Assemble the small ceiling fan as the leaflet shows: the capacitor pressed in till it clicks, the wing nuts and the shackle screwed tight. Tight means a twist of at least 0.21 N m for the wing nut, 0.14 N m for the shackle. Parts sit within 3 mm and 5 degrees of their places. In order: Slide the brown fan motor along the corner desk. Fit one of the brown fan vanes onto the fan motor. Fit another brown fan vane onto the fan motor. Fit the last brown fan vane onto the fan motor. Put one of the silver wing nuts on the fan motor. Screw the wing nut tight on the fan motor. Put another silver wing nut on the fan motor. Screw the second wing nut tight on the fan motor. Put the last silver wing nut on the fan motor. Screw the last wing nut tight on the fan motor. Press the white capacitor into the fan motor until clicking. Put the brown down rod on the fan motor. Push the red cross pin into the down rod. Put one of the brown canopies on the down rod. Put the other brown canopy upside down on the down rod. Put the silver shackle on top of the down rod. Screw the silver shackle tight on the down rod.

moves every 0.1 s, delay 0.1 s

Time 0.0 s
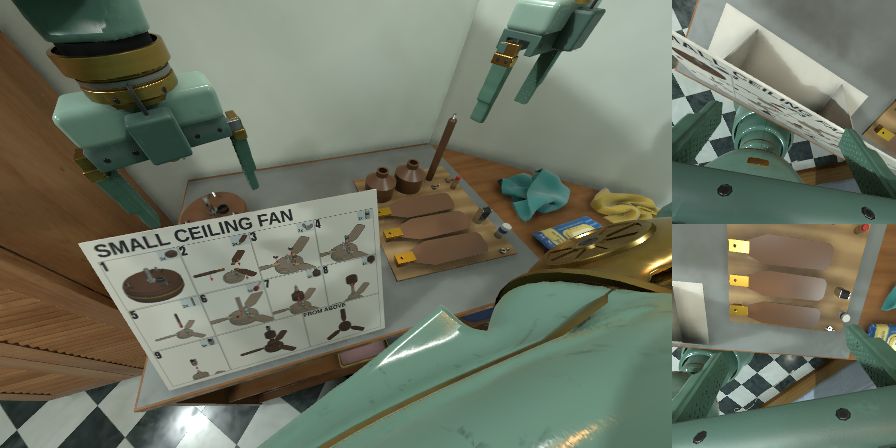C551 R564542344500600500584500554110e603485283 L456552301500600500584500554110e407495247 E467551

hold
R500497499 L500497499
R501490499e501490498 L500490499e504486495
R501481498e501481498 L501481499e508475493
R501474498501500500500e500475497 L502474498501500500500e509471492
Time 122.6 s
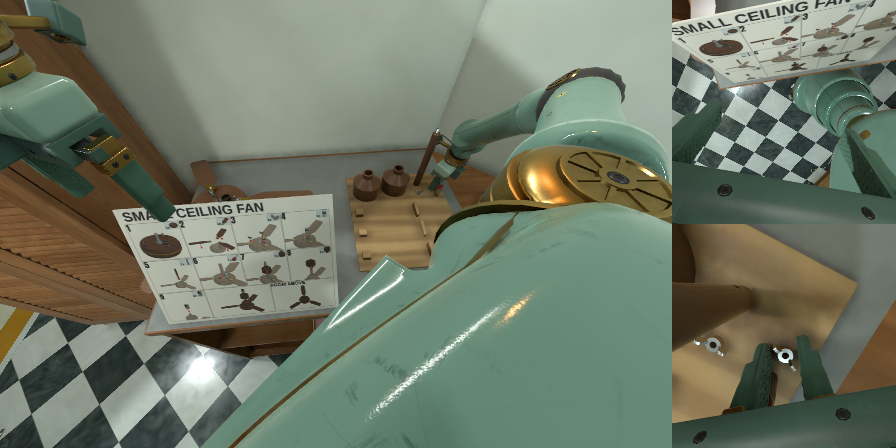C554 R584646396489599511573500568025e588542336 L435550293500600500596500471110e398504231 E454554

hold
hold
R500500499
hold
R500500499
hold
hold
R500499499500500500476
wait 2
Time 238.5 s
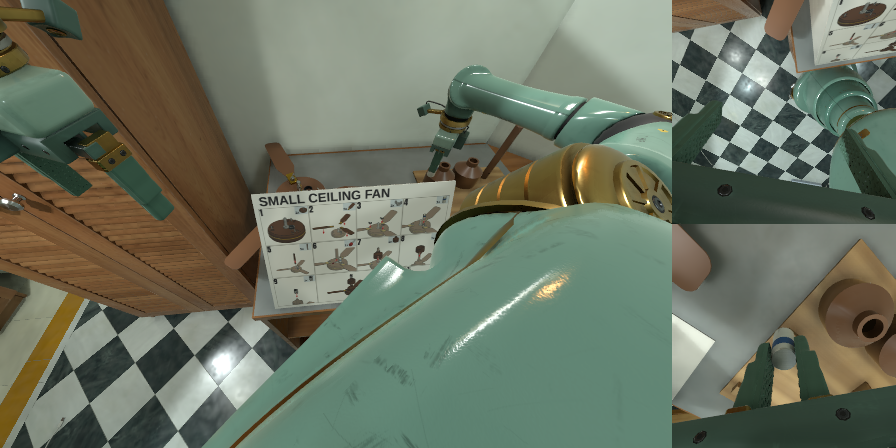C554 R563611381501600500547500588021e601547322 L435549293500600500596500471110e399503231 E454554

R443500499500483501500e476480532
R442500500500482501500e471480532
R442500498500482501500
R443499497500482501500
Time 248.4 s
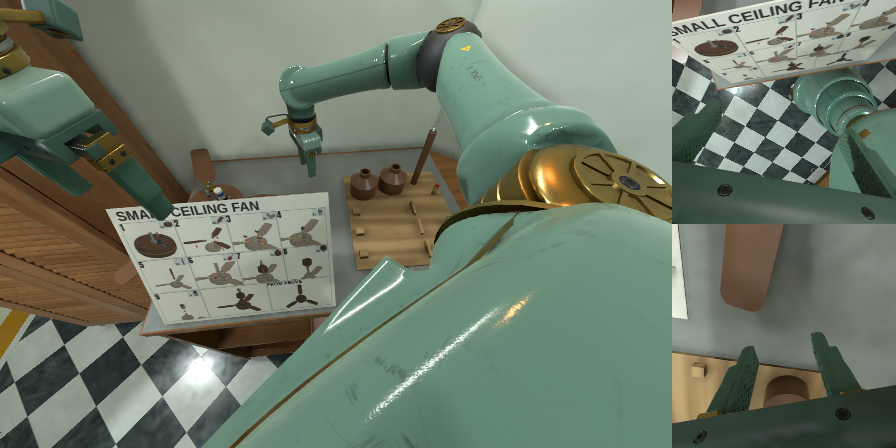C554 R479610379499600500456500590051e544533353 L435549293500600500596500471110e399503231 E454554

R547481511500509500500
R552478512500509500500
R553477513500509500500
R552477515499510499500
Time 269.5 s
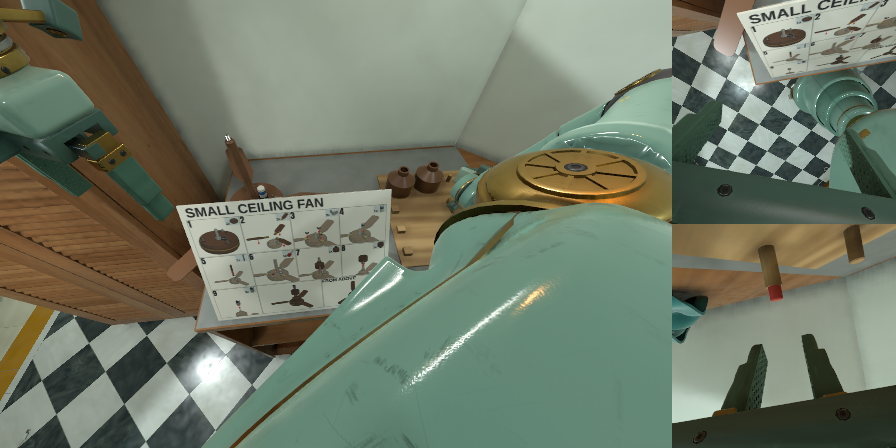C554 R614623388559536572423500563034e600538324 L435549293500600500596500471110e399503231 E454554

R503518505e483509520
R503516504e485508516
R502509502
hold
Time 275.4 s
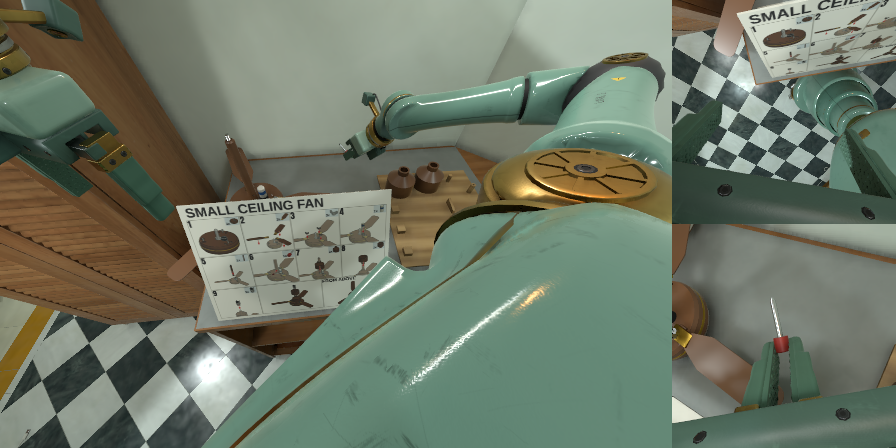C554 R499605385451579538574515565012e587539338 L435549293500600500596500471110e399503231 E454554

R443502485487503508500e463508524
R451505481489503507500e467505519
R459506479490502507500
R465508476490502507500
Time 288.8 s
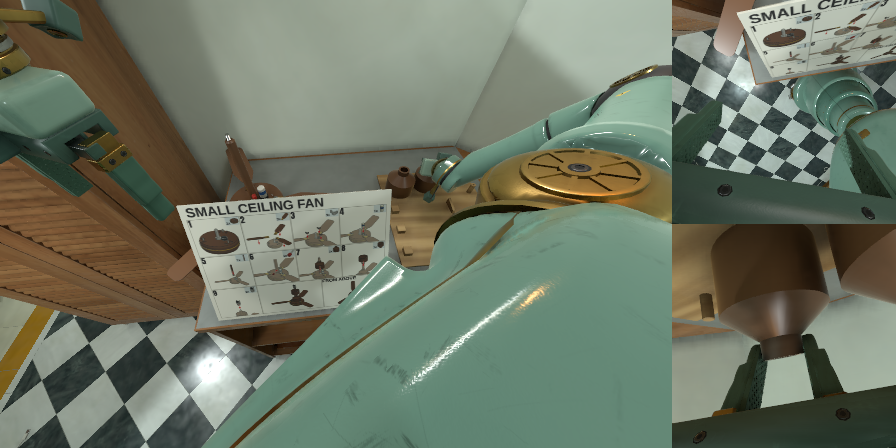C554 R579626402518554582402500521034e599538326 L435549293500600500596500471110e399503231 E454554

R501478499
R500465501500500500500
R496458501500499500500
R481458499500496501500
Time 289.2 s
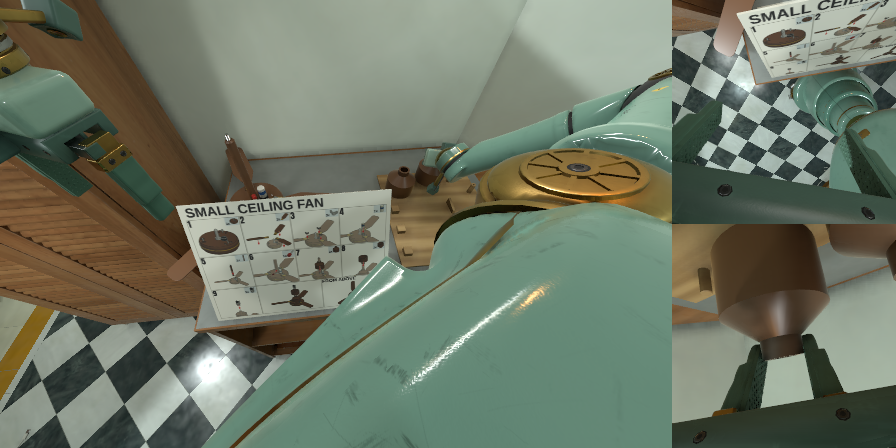C554 R578613402518555582402500522034e604533318 L435549293500600500596500471110e399503231 E454554

R465461496501493502500
R454464496501491502500e503496495
R451466497501490502500e501499499
R450467498501489502500e498501503
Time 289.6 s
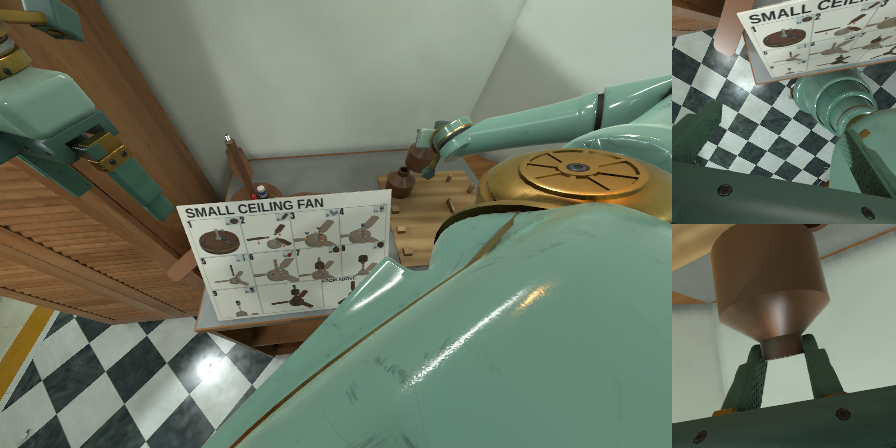C554 R561597401507555583401497510034e606531316 L435550293500600500596500471110e399503231 E454554

R450467497500489503500e498501504
R450467497500489503500
R450467496500489503500
R450468496500489502500
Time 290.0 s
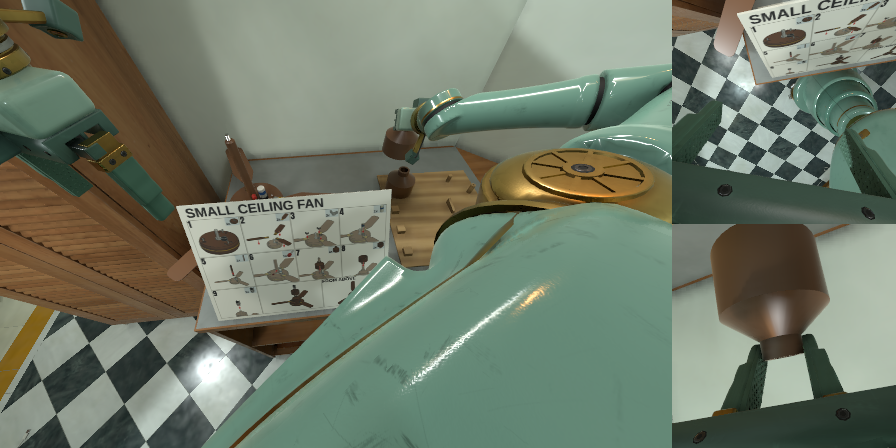C554 R539583399491555583400493494034e604531319 L435549293500600500596500471110e399503231 E454554

R450468497500489503500
R449469497500488503500
R448471496500487502500
R447473491500483501500
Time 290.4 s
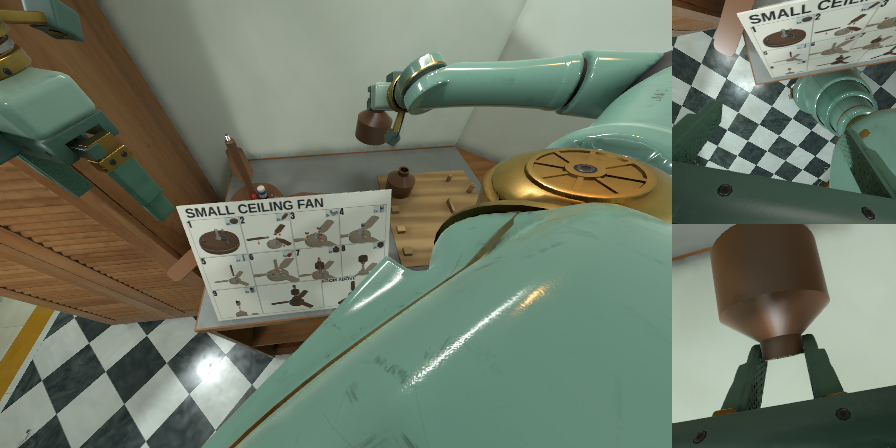C554 R517570398475555580403490476034e598533327 L435549293500600500596500471110e399503231 E454554

R446475486501479500500
R445479481501476499500
R445483479501474498500
R445485478502472498500
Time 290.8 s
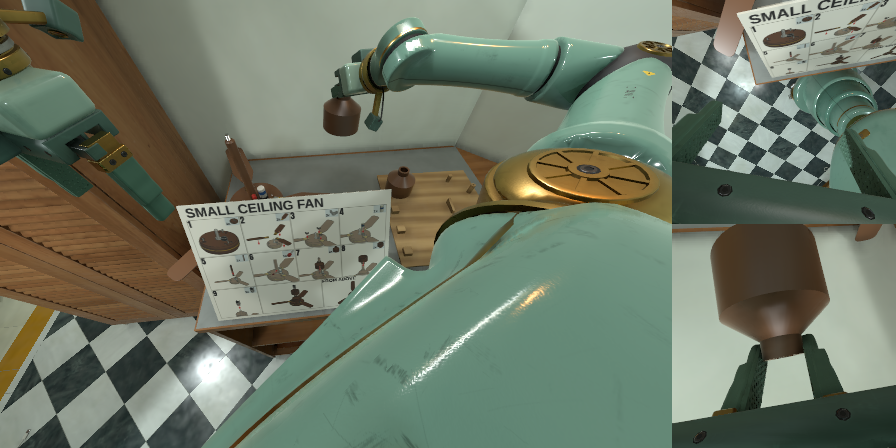C554 R494561391451555568416493446034e591535334 L435549293500600500596500471110e399503231 E454554

R444485477502472498500
R443484477502472499500
R443482477503472499500e467502522
R445483477503473499500
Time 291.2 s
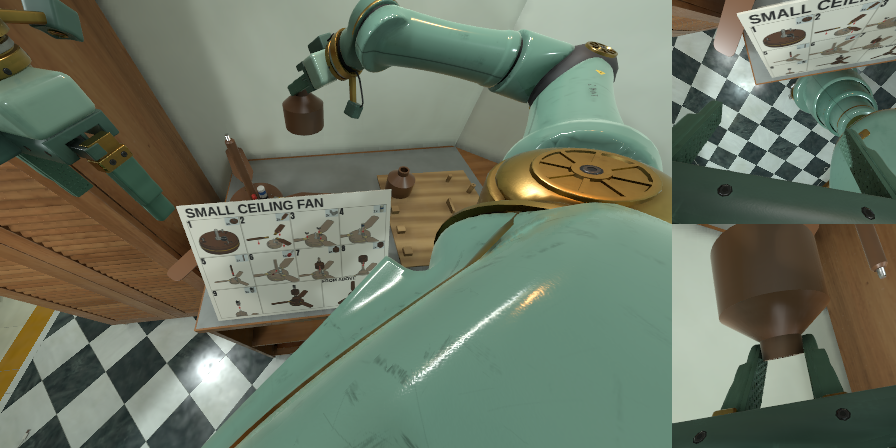C554 R469555381429555544445497416034e579537343 L435549293500600500596500471110e399503231 E454554

R447485478502476499500
R451491481501481500500
R455496484501486500500
R456500486501490500500
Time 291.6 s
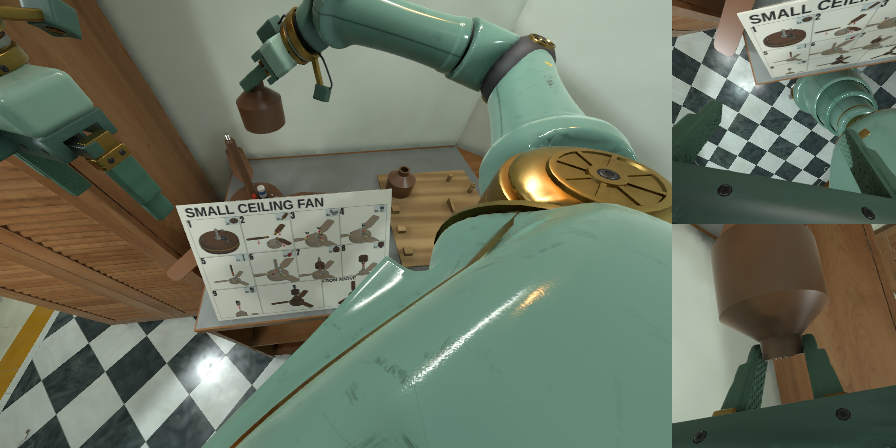C554 R448550372420555523472499404034e562537350 L435549293500600500596500471110e399503231 E454554

R455501488501493500500
R462502490500495500500
R471502493500497501500
R485501496500498501500
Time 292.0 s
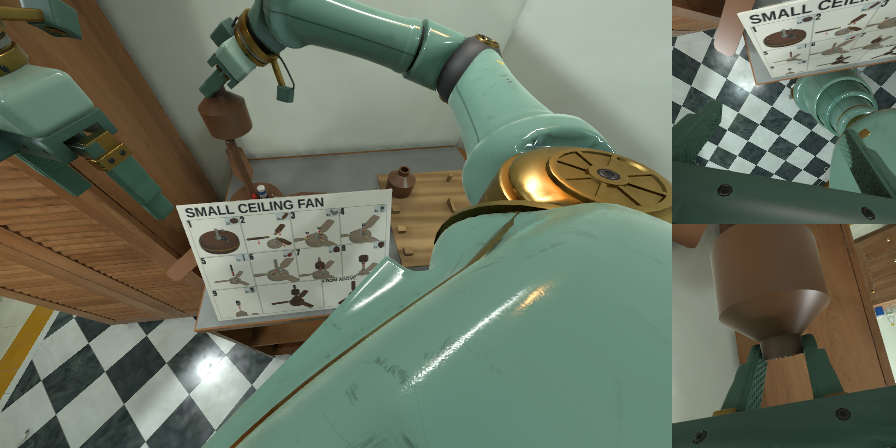C554 R432551368418555516481500402034e547538353 L435549293500600500596500471110e399503231 E454554

hold
hold
hold
R501510500
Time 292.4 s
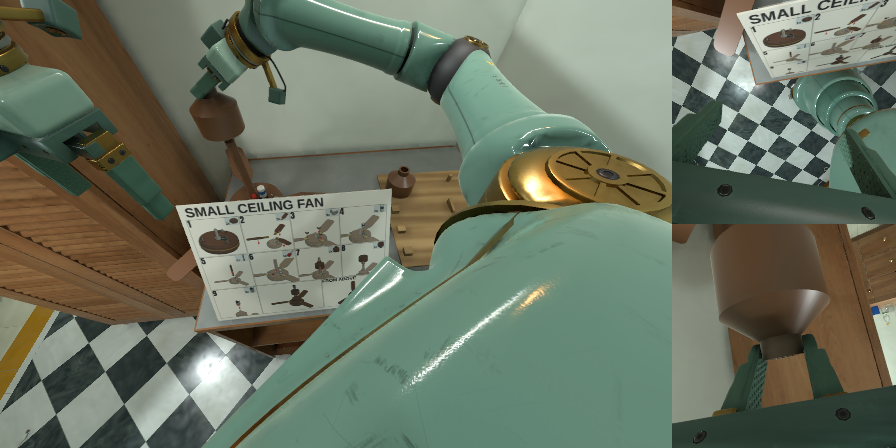C554 R430551368417554515482500402034e546539353 L435549293500600500596500471110e399503231 E454554

R501520501
R502526501501501501500
R503528501
R503530500
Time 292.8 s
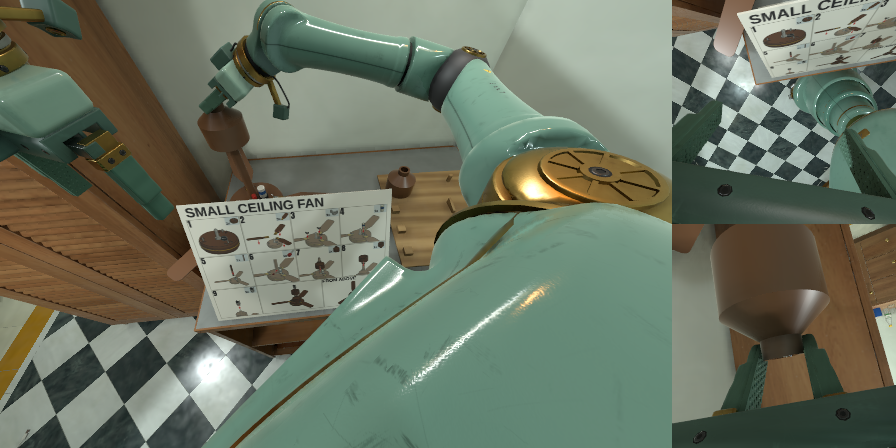C554 R431561368417554516481500402034e548543353 L435549293500600500596500471110e399503231 E454554

R502531499e504509498
R500527499
R499522500
R498520500
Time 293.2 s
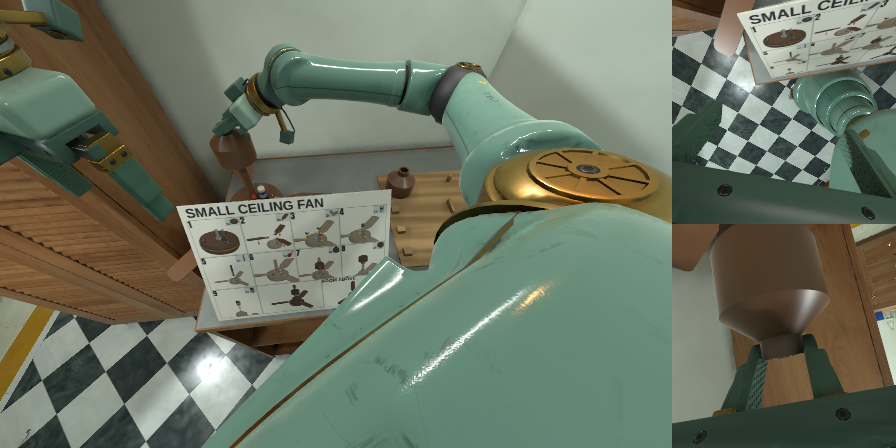C554 R431574368417554516481500402034e549548352 L435550293500600500596500471110e399503231 E454554

R498518499
R499517498
R500517499
R500520499
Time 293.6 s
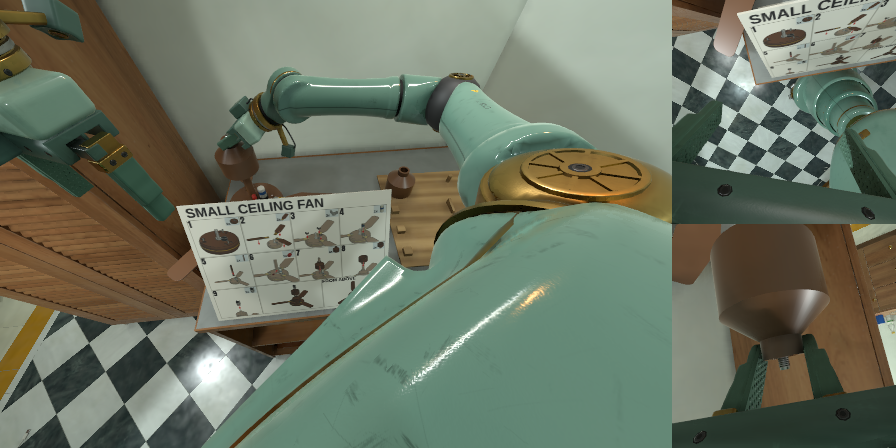C554 R430582368417554516481500402034e548551352 L435550293500600500596500471110e399503231 E454554

R501524500
R501527500
R500528499
R499527498
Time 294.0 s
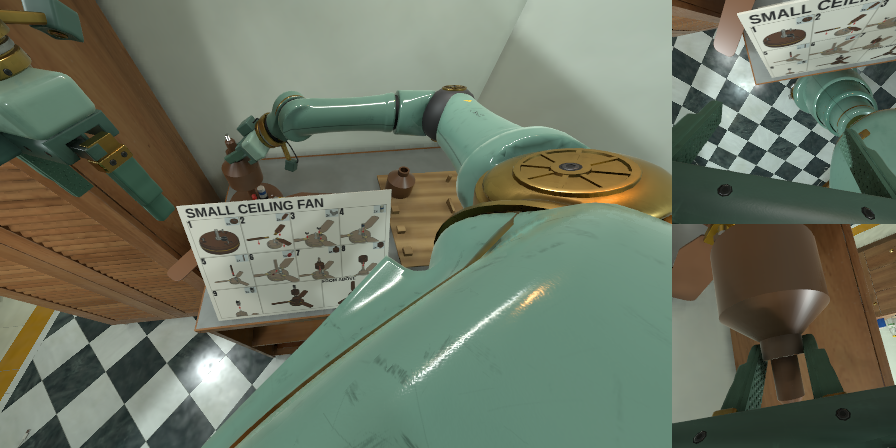C554 R430593368417554516481500402034e548556351 L435550293500600500596500471110e399503231 E454554

R499527498
R500527499
R501526500
R501524500
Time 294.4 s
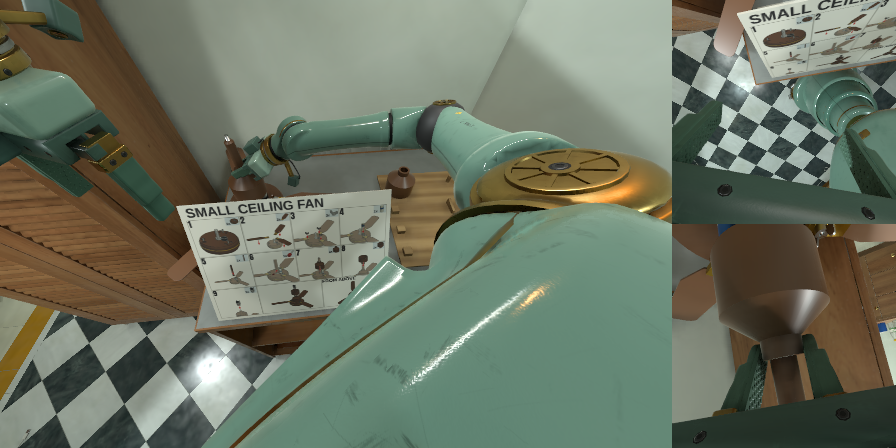C554 R430605368417554516481500402034e546561349 L435550293500600500596500471110e399503231 E454554

R500520500
R500511500
hold
hold
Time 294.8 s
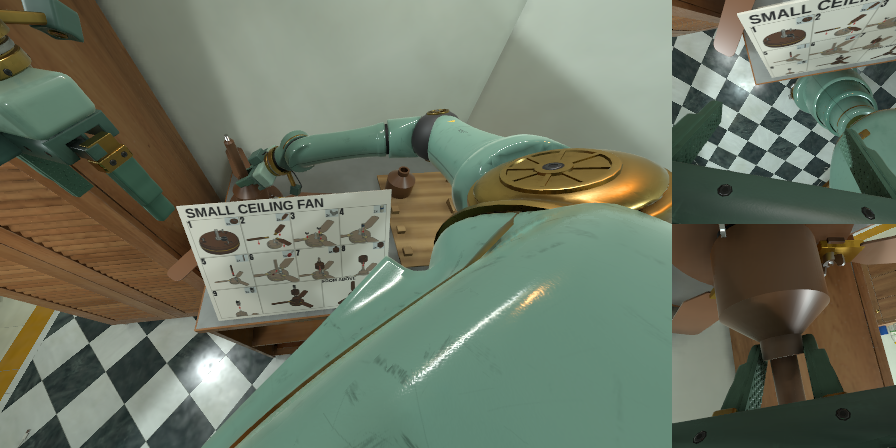C554 R430610368417554516481500402034e546564348 L435550293500600500596500471110e399503231 E454554

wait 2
R501501500
R501502501499499500500
R501504501
R501504500
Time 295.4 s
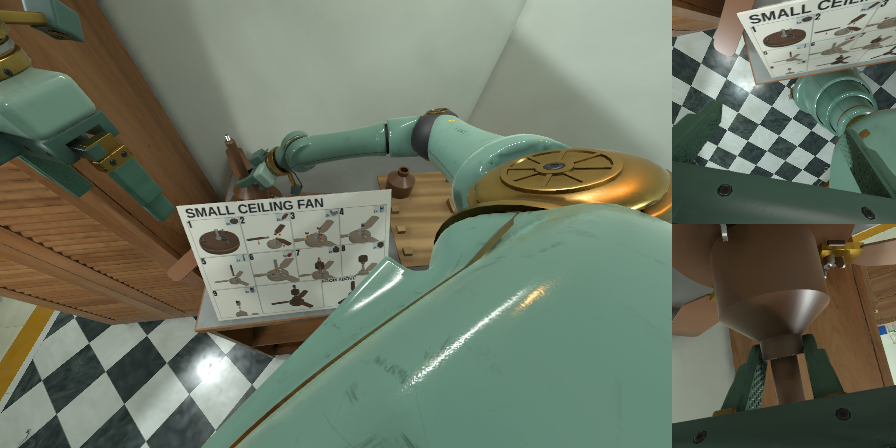C554 R430611368417554515481499402034e545563349 L435550293500600500596500471110e399503231 E454554

R500504499
R500504499
R501503499
R501502499
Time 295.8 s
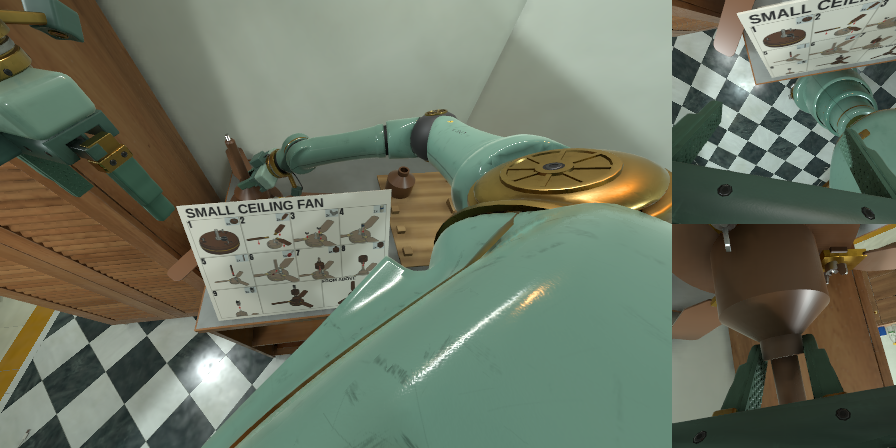C554 R430613368417554515482500402034e545564348 L435550293500600500596500471110e399503231 E454554

hold
hold
R500499500500500500500
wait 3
R501500499500500500520
hold
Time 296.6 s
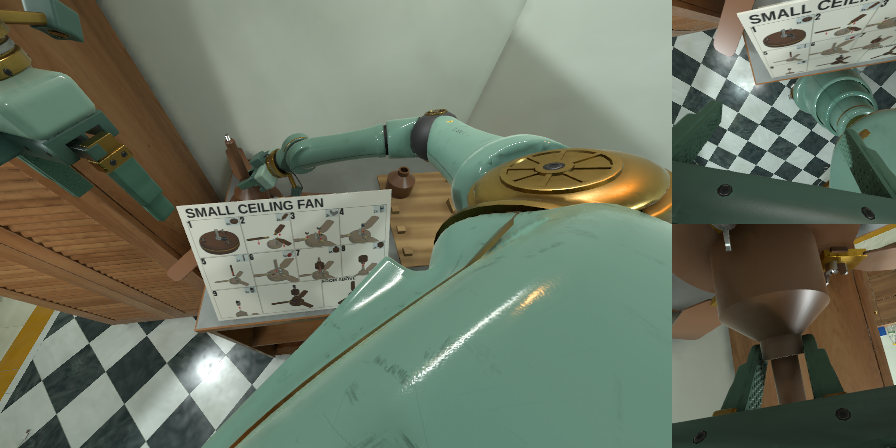C554 R430613368417554515482500402035e545564348 L435550293500600500596500471110e399503231 E454554

hold
R500499500
hold
R507496498
R518491496
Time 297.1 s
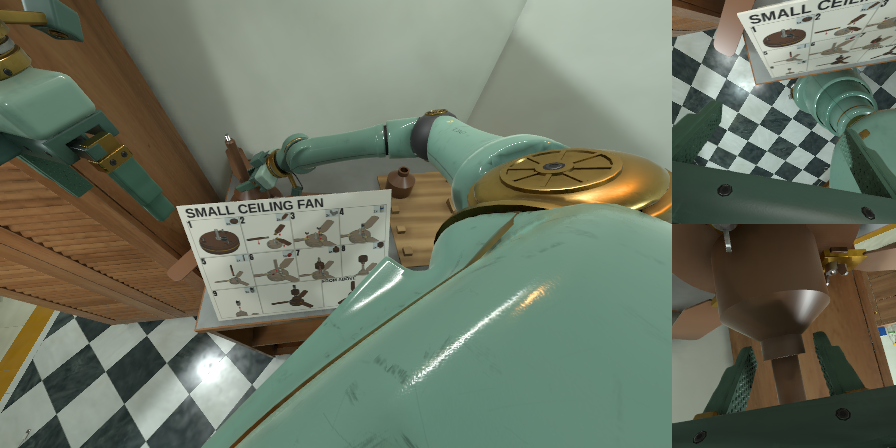C554 R430613368417554515482500402054e546563348 L435550293500600500596500471110e399503231 E454554

R527485494500501500500
R532481494500501500514
R530483498498504498500
R527490502495507495519
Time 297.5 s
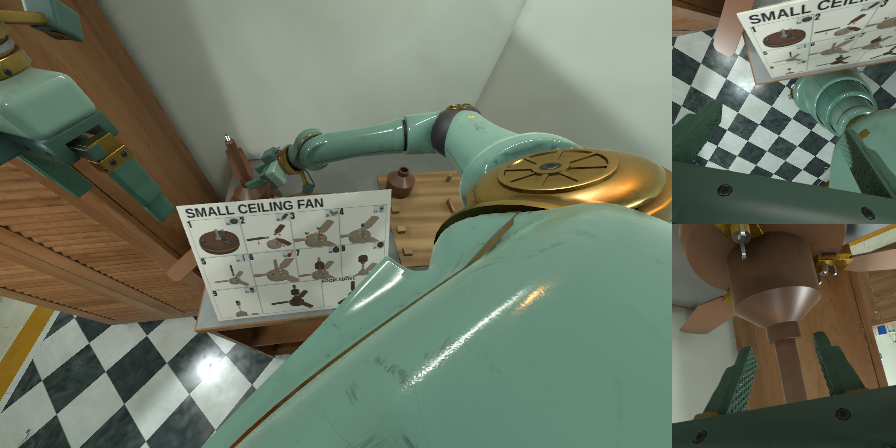C554 R442606367418554517480500402068e559559348 L435550293500600500596500471110e399503231 E454554

R525496505493510493500
R524498507492513492517
R524499507491514492500
R524499508491514493509
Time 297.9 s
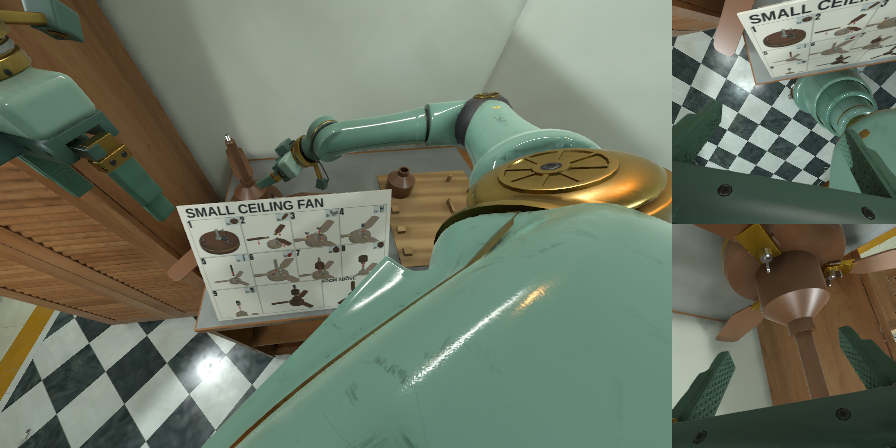C554 R453604369427564523463492407101e564555347 L435550293500600500596500471110e399503231 E454554

R526497511494513495500
R530494515498513498500
R536488518502512502500
R540481521506511506500
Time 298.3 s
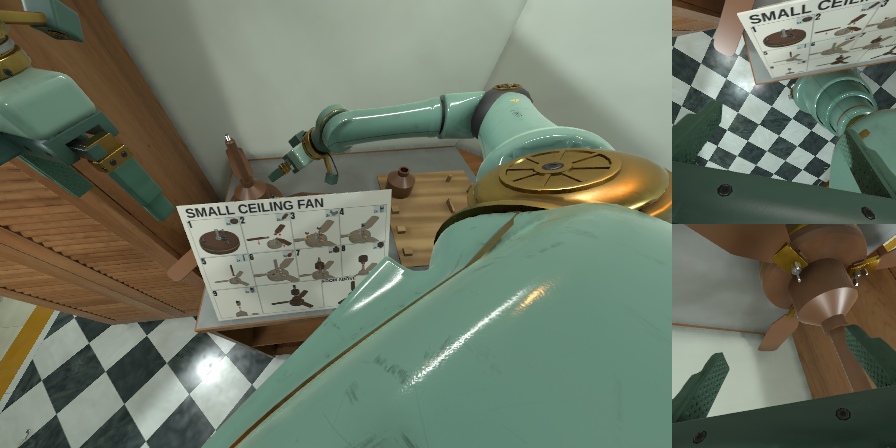C554 R465603375436569533445488417110e573550345 L435550293500600500596500471110e399503231 E454554

R542478522509511507500
R544477524510511507500
R544478524511511506500
R544479524512512506500
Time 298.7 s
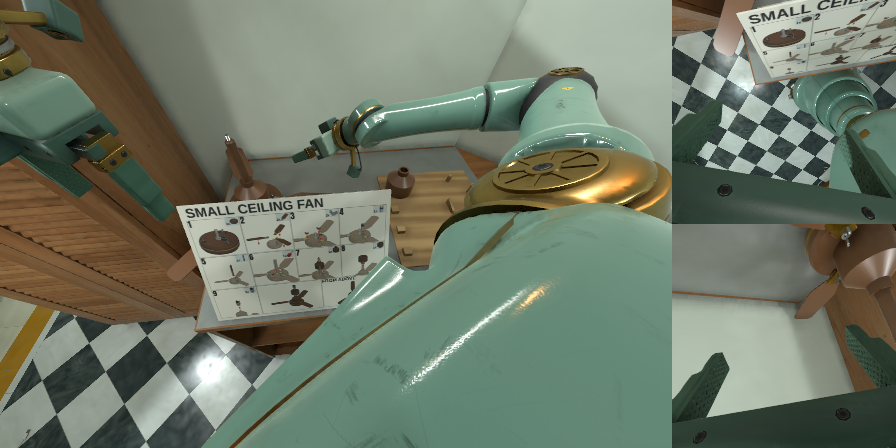C554 R483593385436558551433492426110e587540337 L435550293500600500596500471110e399503231 E454554

R543481523513512505500
R543483522513512504500
R543489517512511504500
R545496511510510504500
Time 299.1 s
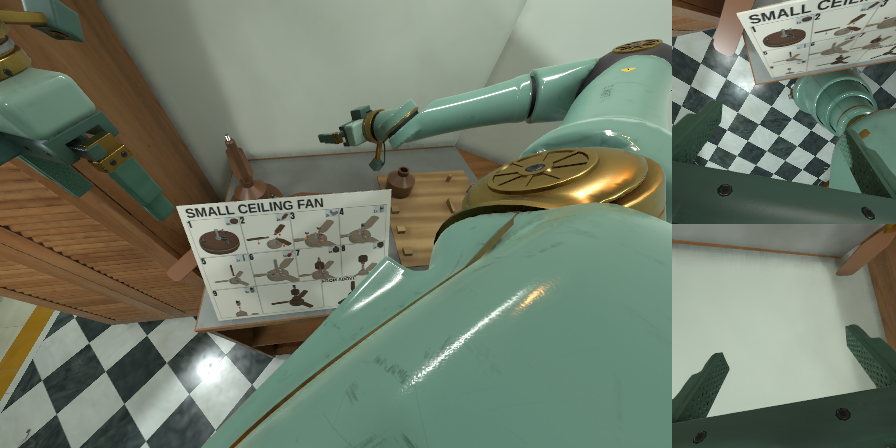C554 R502586394443542571422500438110e595531330 L435550293500600500596500471110e399503231 E454554

R547508503509509504500
R549520496508507505500e513497485
R548528491506506505500e509503489
R545529489506506504500
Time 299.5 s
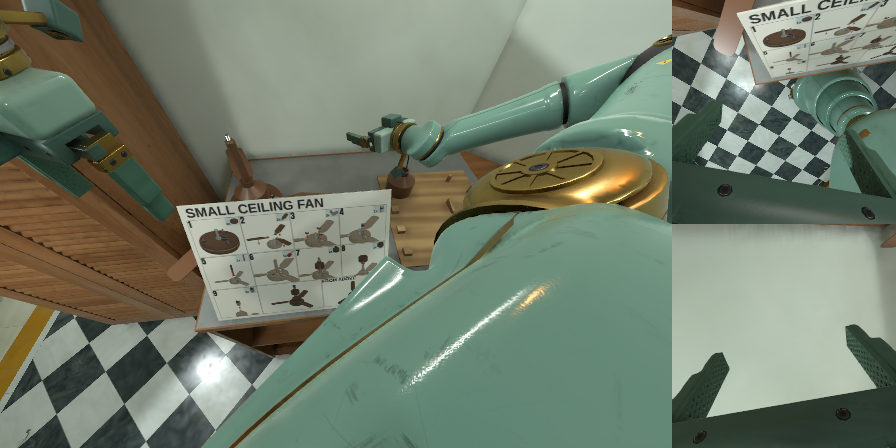C554 R523591395450529582415502447110e600529324 L435550293500600500596500471110e399503231 E454554

R543530489506505504500
R543531490506505505500
R543531491506505505500
R542530492506506504500
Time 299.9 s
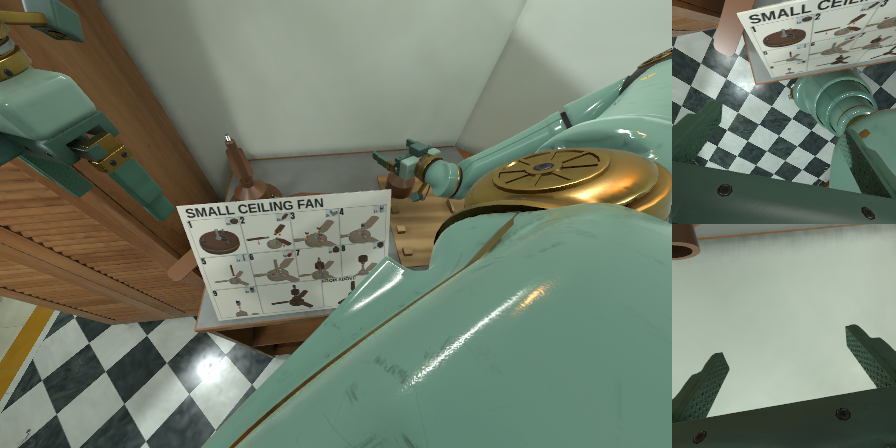C554 R542604390455519587411500454110e600533325 L435550293500600500596500471110e399503231 E454554

R534530496505505503500
R524531502504504502500
R512528506
R502522509
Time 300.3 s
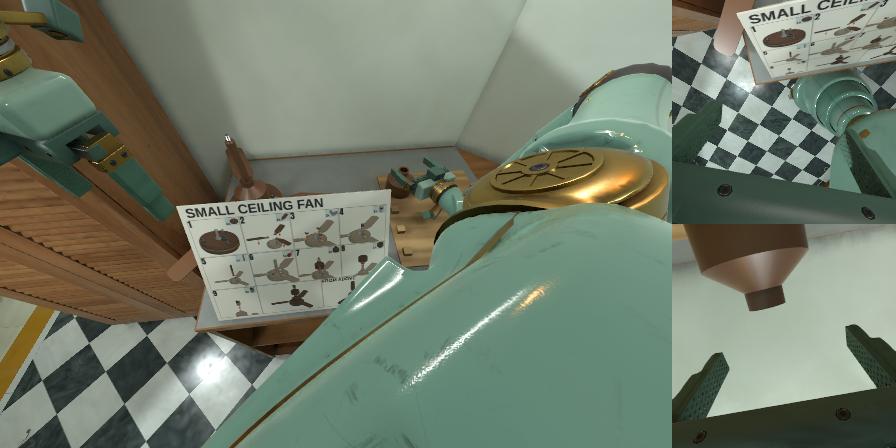C554 R554617389459511590409500459110e593542332 L435550293500600500596500471110e399503231 E454554

R498513507
R499505503500501500500
hold
hold
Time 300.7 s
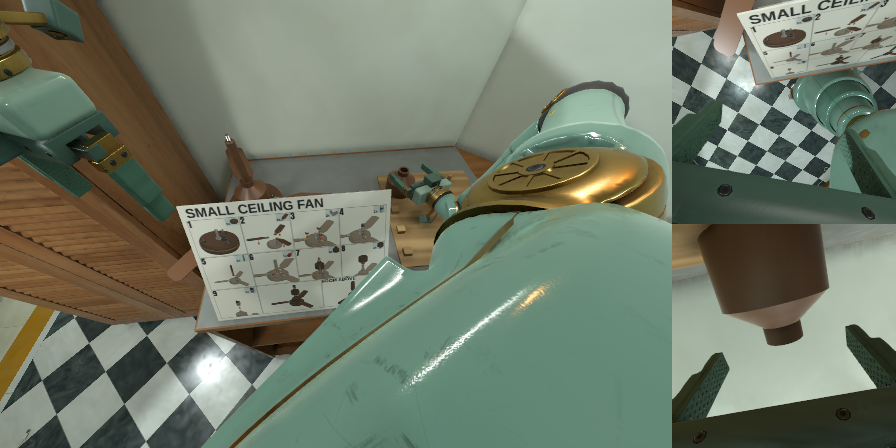C554 R554622392459511591409500459110e590546334 L435550293500600500596500471110e399503231 E454554

R498508503
R496517507
R496522509
R496521508
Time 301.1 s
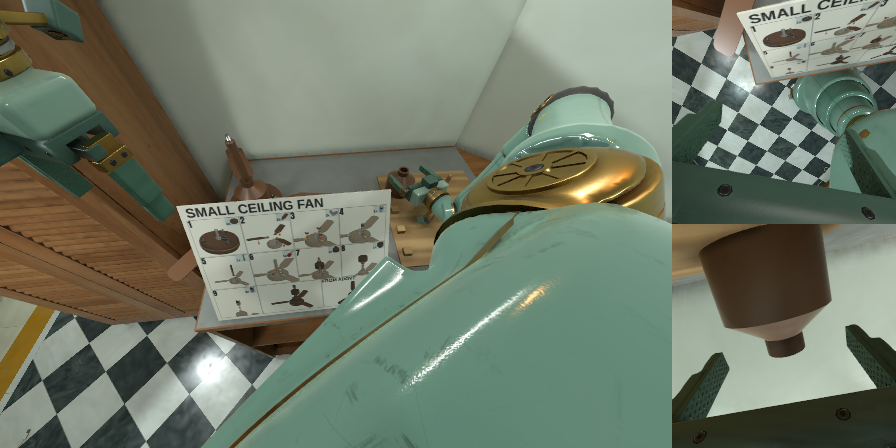C554 R553627394460511591409499459110e586551337 L435550293500600500596500471110e399503231 E454554

R496517506
R497513504
R497510503
R498508503
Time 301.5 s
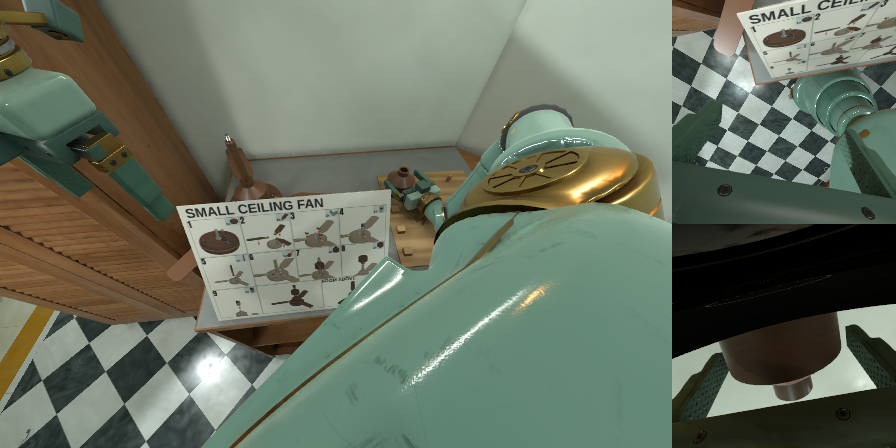C554 R552634396460510591409499459110e581557338 L435550293500600500596500471110e399503231 E454554

hold
hold
hold
R500500499500500500460
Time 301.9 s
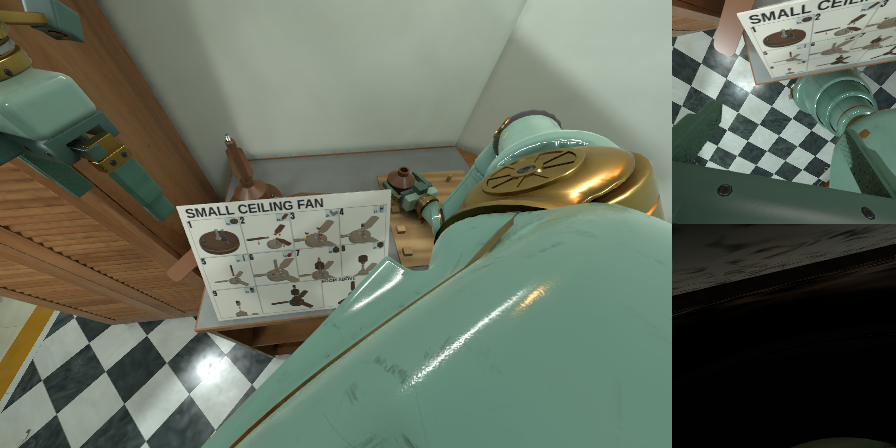C554 R551636397460511591409500460110e580558338 L435550293500600500596500471110e399503231 E454554

R500500500500500500460
R500499500500500500460
R500499500500500500490
R500498499500500500490
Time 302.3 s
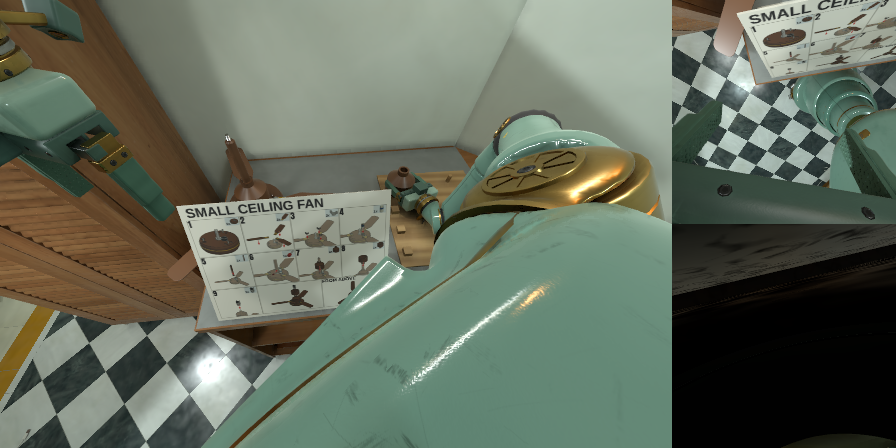C554 R551636397460511591408500460091e580558338 L435550293500600500596500471110e399503231 E454554

R499491499500500500490
R499482500
R500475500
R500473500
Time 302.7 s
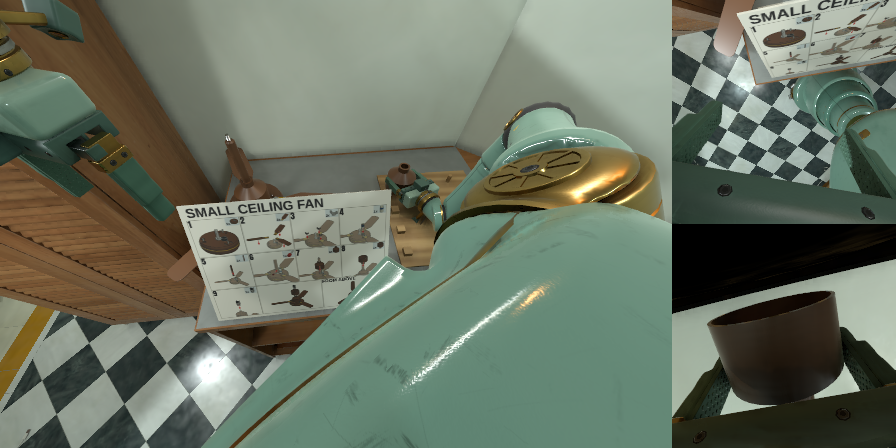C554 R551629397460511591408500460091e584552337 L435550293500600500596500471110e399503231 E454554

R500475500
R500479500
R500487500
hold
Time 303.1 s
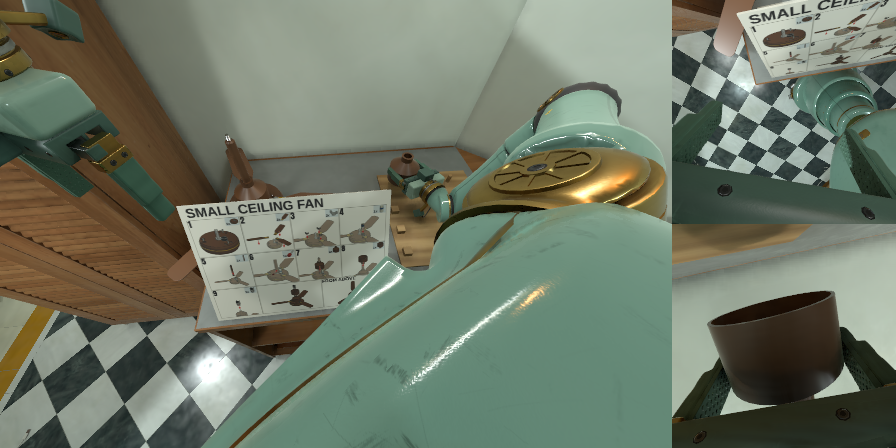C554 R551621397460511591408500460091e590546334 L435550293500600500596500471110e399503231 E454554

hold
hold
R498488500501499499500
R494475501502496496500
R484466502506490491500
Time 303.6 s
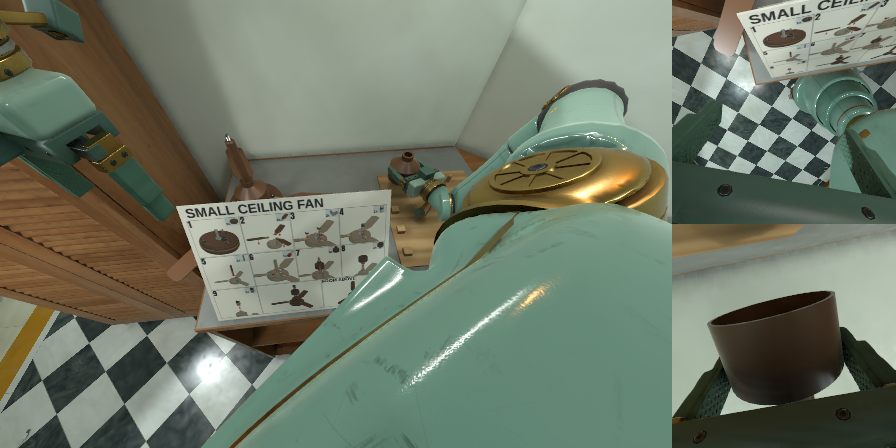C554 R550618397459511591409501459091e593542332 L435550293500600500596500471110e399503231 E454554

R474462501511484486500
R468459500515481484500
R465458500516479484500
R465458500517479484500
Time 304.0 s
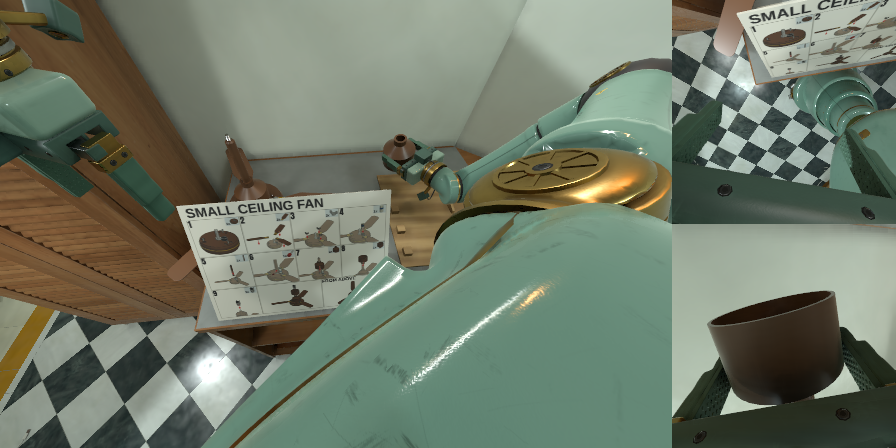C554 R539602398441506581423527442091e598535327 L435550293500600500596500471110e399503231 E454554

R466459501519481485500
R468463498520483486500
R471467495522486486500
R476474491524489486500
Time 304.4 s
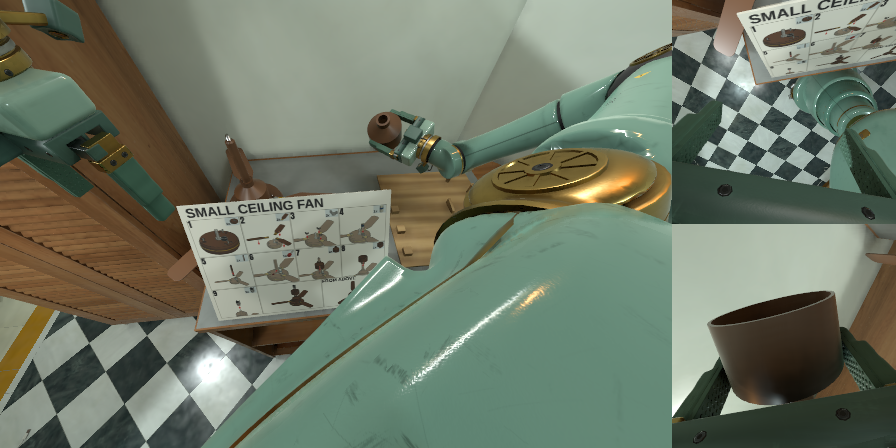C554 R525585397423502564449559437091e599531325 L435550293500600500596500471110e399503231 E454554

R480480488525492486500
R482484487526495486500e502500498
R481484487527496486500e502502498
R481484487527496487500
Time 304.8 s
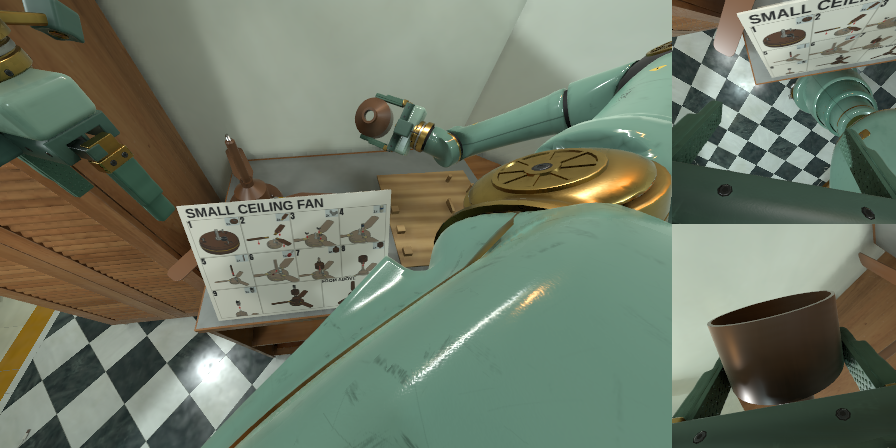C554 R516577393417496555470587461091e600531324 L435550293500600500596500471110e399503231 E454554

R482485488527496488500
R482485489528496488500
R481485488528497488500
R481485487528498489500
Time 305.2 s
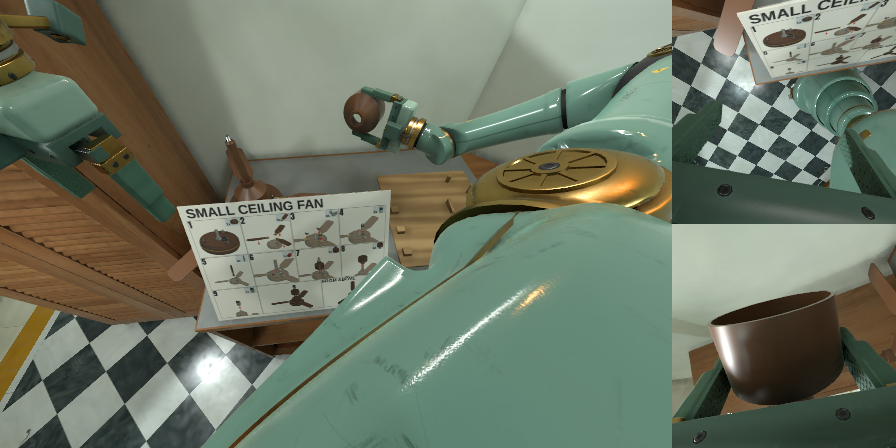C554 R508571388413491548489599499091e599531325 L435550293500600500596500471110e399504231 E454554

R479485487527498490500
R474486485527496490500
R468487484528495490500
R462489483528494490500
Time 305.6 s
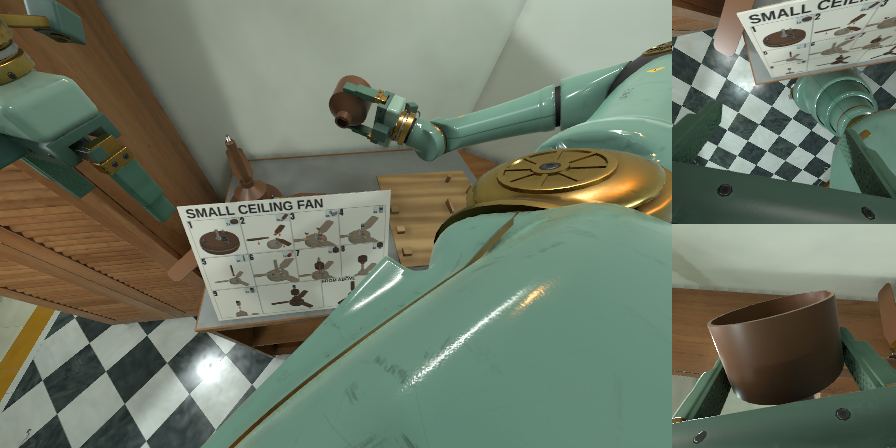C554 R497565382409487539503592539091e597532328 L435550293500600500596500471110e398504231 E454554

R458491482527493490500
R456491482527492490500
R455492482528492491500
R453493482529492493500
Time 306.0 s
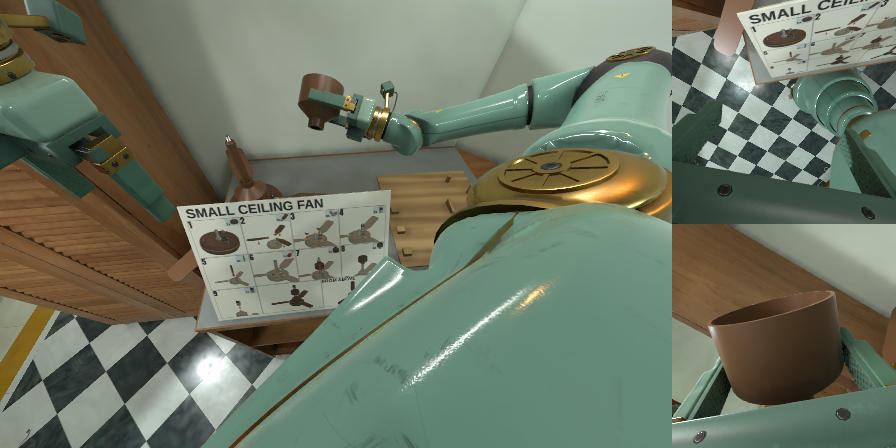C554 R479561374404487523509567573091e590538335 L435550293500600500596500471110e399504231 E454554

R451494483529492494500
R451494484527491495500
R453495486526491497500
R454497490522492498500
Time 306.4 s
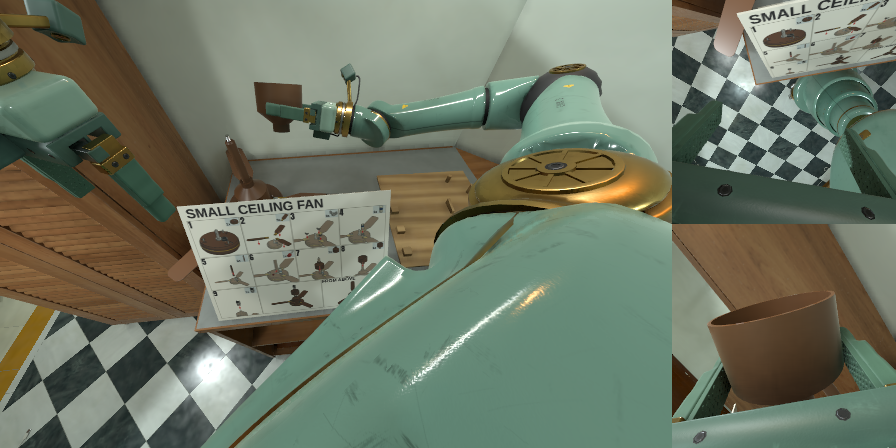C554 R458559367401488505501531595091e577546343 L435550293500600500596500471110e399504231 E454554

R455500495517492499500
R455502501512491500500
R456504504509491500500e452501516
R464504504507493500500e458498512
